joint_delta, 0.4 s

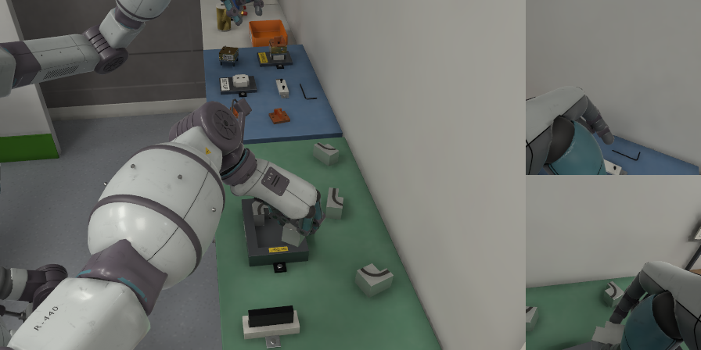R joints 150 76 -106 130 59 -87 112, 672 -364 112, 24 20 -95, 63 -78 -1, 15, tips 21 34 153, 23 82 154, 9 56 78. L joints 101 41 -26 110 49 -102 71, 810 240 269, 24 -42 -87, -90 -44 -3, 34, tips 21 -21 153, 21 -95 154, 8 -55 93. Torso joints 280. Camera 392 -910 718, 29 72 -63, 93 -37 0

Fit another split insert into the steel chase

R458545504508529781278486t503519495i502481495m500500500 L499500500500500500500501t500500500i500499500m500500500
